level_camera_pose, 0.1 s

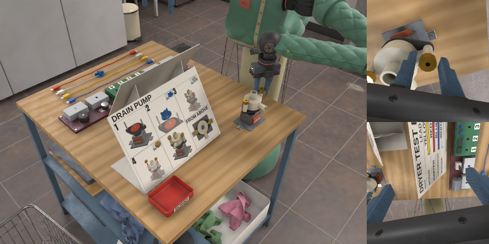R -95 480 1199, 0 100 0, -82 0 57, 110. L 321 806 1142, 0 100 0, 97 0 24, 34. Base. Camera 948, 0 65 76, 100 0 0
R476620550500600500418500557110 L580702535500600500597500524034 B500500500

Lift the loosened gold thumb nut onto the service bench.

L580702536500600500597500476034
